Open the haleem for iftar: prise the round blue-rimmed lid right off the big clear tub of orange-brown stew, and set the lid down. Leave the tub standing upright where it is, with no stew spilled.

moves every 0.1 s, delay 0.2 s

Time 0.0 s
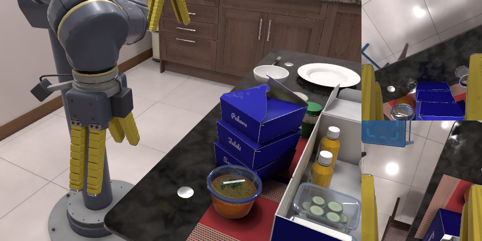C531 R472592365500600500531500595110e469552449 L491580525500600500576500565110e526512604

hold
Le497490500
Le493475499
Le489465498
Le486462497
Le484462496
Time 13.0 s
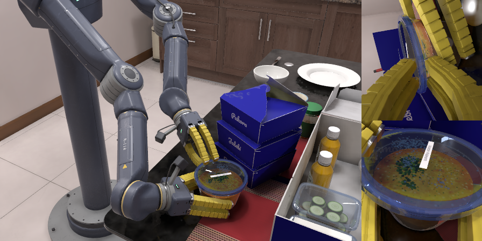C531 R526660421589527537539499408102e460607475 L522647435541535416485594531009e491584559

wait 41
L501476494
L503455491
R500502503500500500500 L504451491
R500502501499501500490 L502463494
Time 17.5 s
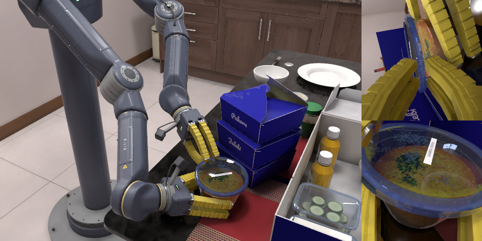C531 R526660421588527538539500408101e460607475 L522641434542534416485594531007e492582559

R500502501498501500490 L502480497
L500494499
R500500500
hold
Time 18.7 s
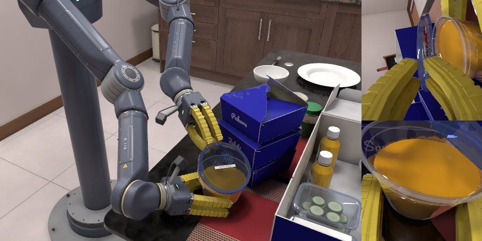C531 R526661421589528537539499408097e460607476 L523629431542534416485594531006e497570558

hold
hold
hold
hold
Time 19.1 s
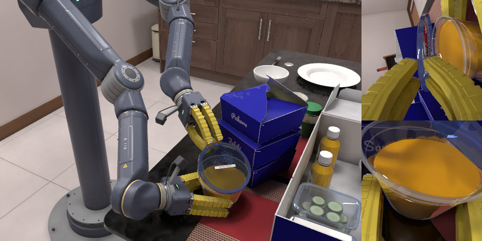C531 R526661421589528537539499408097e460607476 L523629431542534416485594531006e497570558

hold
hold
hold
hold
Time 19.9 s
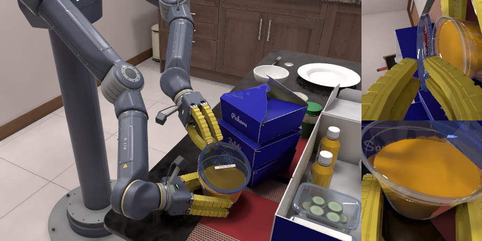C531 R526661421589528537539499408097e460607476 L523629431542534416485594531006e497570558

hold
hold
hold
hold
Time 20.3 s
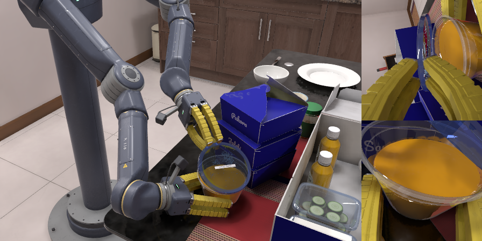C531 R526661421589528537539499408097e460607476 L523629431542534416485594531006e497570558

hold
hold
hold
hold
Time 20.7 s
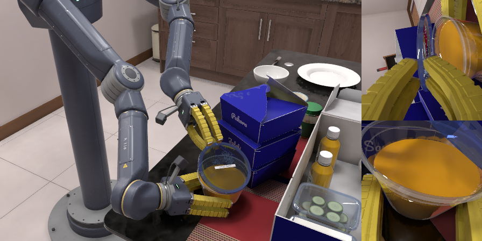C531 R526661421589528537539499408097e460607476 L523629431542534416485594531006e497570558

hold
hold
L501486501
L502470502500501500500
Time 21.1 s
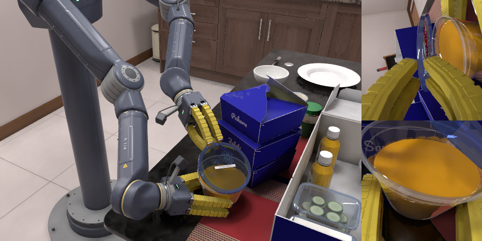C531 R526661421589528537539499408097e460607476 L523629431542534416485594531006e497570558

R500500501501500500505 L502457507500505500500
R500500500 L498453513501509500500
R501499499501500500505 L491463525501514500500
R502498497 L483480535501518501500
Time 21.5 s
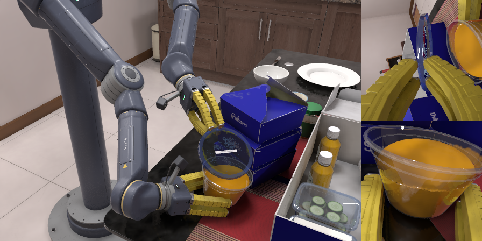C531 R526661421589527537539499408095e460607476 L523616433538534414486594531006e503560560

R503498494 L479502542500519501500
R504499492 L477518543500518500500e526513545
R504499490 L476531539500516500500e517526540
R505499490 L478539535500513501500e511532533
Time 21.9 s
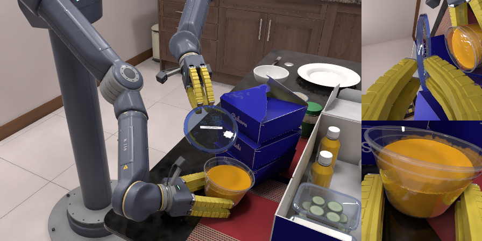C531 R527660420589527537539500408094e460607475 L516610448517535408494593535006e516549576

R505499490 L480545531500508501500e505538526
R505499490 L482548527e500542522
R504499490 L485548522e495545518
R504499491 L488547517e491545515
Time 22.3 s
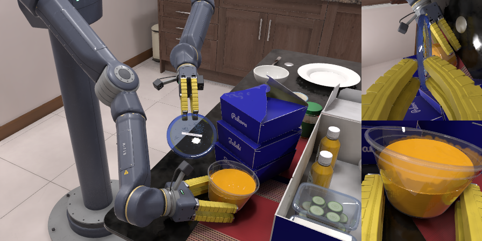C531 R529660416589527538539500408094e458604468 L508627462503536407499593536006e522561590

R503500493 L491542511e489540511
R502500496 L493536507e488535507
R501500497 L496531504e488529505
L498527502e488526504
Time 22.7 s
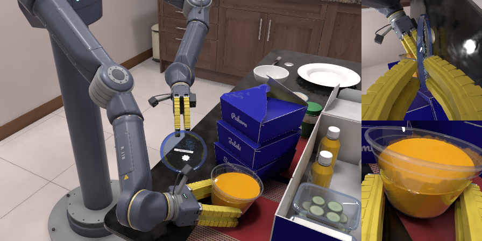C531 R531660413589527537539500408094e455602462 L503645469503535407499594535006e518579596

L500522500e489522503
L500519501e490518502
L500515501e492515502
L500511500e493512501
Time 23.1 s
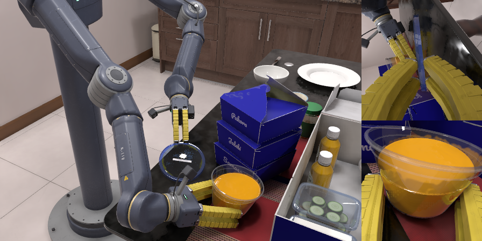C531 R531661412589527537539500408094e454602461 L502656469503535407499593535006e513590598

L500508500e495508501
L499504500e497505500
L499502500e499502500
L500501500e500500499
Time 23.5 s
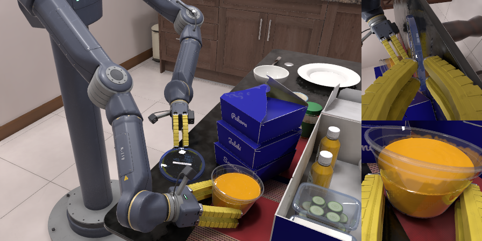C531 R531661412589527537539500408094e454602461 L502660469503536407499593535006e510596599

hold
hold
hold
hold
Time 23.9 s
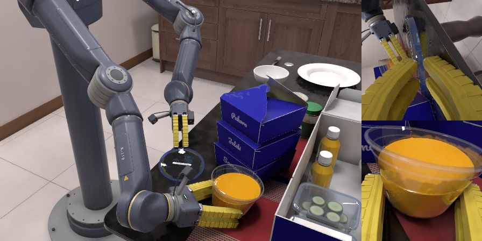C531 R531661412589527537539500408094e454602461 L502660469503536407499593536006e510596599

hold
hold
hold
hold
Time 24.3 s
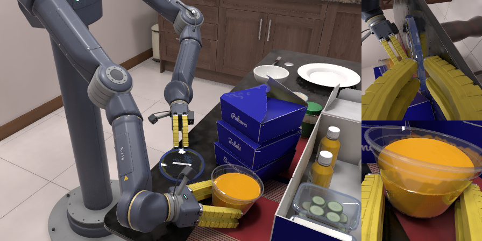C531 R531661412589527537539500408094e454602461 L502660469503536407499593536006e510596599

hold
hold
hold
hold
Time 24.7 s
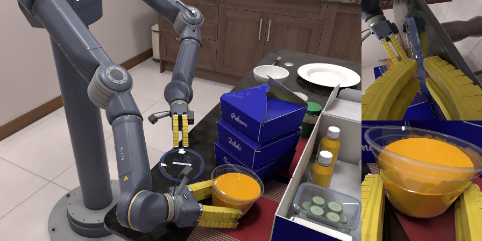C531 R531661412589527537539500408094e454602461 L502660469503536407499593536006e510596599

hold
hold
hold
hold
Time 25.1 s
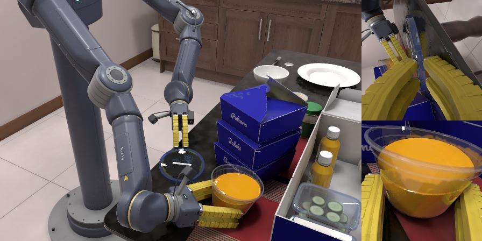C531 R531661412589527537539500408094e454602461 L502660469503536407499593536006e510596599

R500499500500500500514 L500500500500500500514
R500499500500500500505 L500500500500500500507
hold
hold
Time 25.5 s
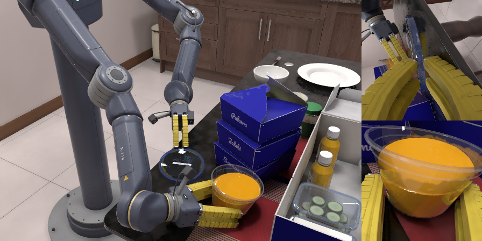C531 R531661412589527537539499408094e454602461 L502660469503536407499593536006e510596599

hold
hold
hold
hold
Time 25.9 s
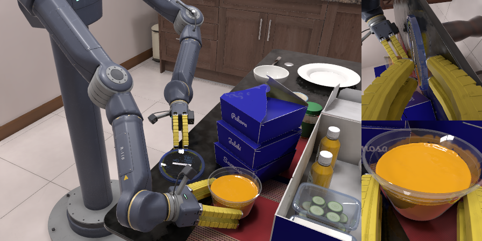C531 R531660412589527537539499408099e455602462 L502660469503535407499593535015e510596598

hold
R500501500500500501511 L500502504
R499501500 L500502508
R498500500500500500500 L499501514
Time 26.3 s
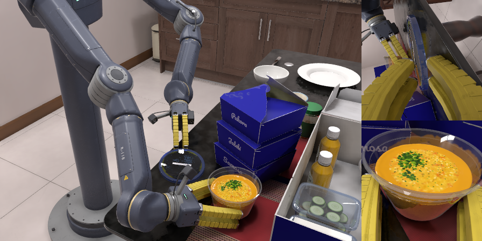C531 R531660412589527537539500408099e455602462 L502660469503535407499593535015e510596598

R496499499 L499499518
R489497495 L499494522
R481494492 L499486523
R474491488 L499474520
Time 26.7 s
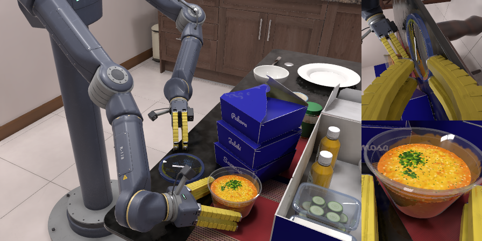C531 R530660412589528537539500408110e455602462 L502660475503536407498593536015e512595602

R471489487 L499467517
R471485487 L500466512
R475482489 L500471508
R482481492 L500482504
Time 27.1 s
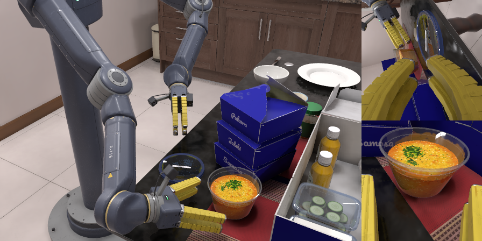C531 R519656407589528537538500408110e453604463 L501649483504536407499593536015e520585609

R487484495
R494490498
R498497499
hold
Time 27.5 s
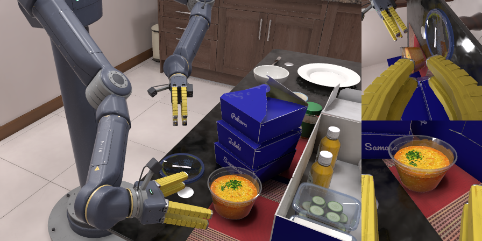C531 R512649404589528537538500408110e452606464 L501643485503536407499593536015e523577610

R500500500
hold
hold
hold
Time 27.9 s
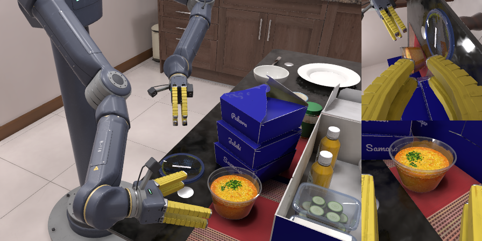C531 R511648404589528537539500408110e452606464 L501643485503536407499593536015e523577610

hold
hold
hold
hold
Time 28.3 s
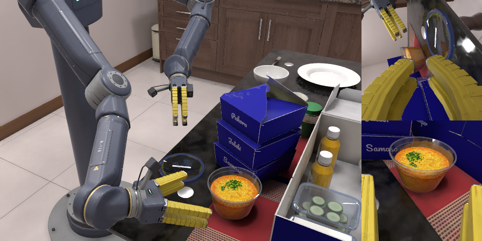C531 R511648404589528537539500408110e452606464 L501643485503536407499593536015e523577610

hold
hold
hold
hold
